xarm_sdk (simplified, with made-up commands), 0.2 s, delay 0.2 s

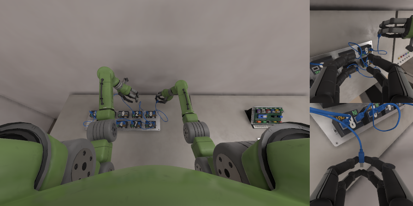R 554 -34 103, 12 55 -82, 43 72 55, 6, tips 18 -10 145, 18 12 146, -18 4 145, -18 -5 145. L 494 147 203, -8 -47 -88, -18 -86 47, 27, tips 19 22 146, 18 -21 147, -18 -21 146, -18 21 147. Base. Head 0 60. Camera 100 0 839, 49 0 -87, 0 -100 0
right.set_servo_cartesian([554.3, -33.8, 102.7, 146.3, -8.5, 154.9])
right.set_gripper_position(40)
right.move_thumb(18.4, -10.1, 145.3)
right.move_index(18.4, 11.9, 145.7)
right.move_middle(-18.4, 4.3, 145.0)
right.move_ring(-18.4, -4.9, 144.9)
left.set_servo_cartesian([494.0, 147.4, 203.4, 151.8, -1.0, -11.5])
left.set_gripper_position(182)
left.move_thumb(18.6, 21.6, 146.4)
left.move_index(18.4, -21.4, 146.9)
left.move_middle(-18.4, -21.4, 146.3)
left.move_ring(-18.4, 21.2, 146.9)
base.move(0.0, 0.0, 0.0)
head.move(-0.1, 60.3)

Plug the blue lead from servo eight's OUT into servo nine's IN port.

right.set_servo_cartesian([551.0, -44.6, 120.4, 140.6, -27.0, 139.0])
right.set_gripper_position(0)
right.move_thumb(18.4, 18.1, 127.0)
right.move_index(18.4, -29.1, 116.9)
right.move_middle(-18.4, -33.8, 115.0)
right.move_ring(-18.4, 32.9, 115.1)
left.set_servo_cartesian([493.9, 144.5, 202.8, 151.8, -1.1, -11.5])
left.set_gripper_position(183)
left.move_thumb(18.6, 21.0, 146.4)
left.move_index(18.4, -21.6, 146.9)
left.move_middle(-18.4, -20.8, 146.5)
base.move(0.1, -0.1, 0.0)
head.move(-0.2, 60.3)
